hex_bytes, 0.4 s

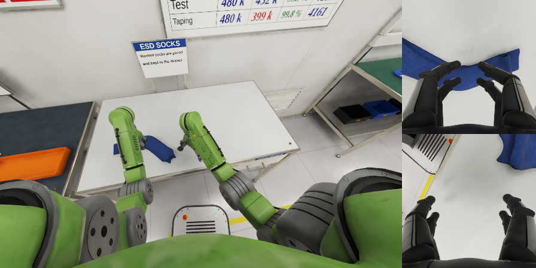R -45 680 344, -1 100 0, -75 -1 66, 126, tips 18 -71 147, 18 71 147, -18 71 147, -18 -71 147. L -360 667 365, -16 99 2, -99 -16 5, 30, tips 18 23 146, 18 -23 147, -18 -23 147, -18 23 146. Base. Camera 1542, 0 83 55, 100 0 0

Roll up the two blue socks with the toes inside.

4D84837C57F081788B0038008008008008008008008008008008008008D744B74B66574DA8DC17800800800800800800800800800800800800800800800
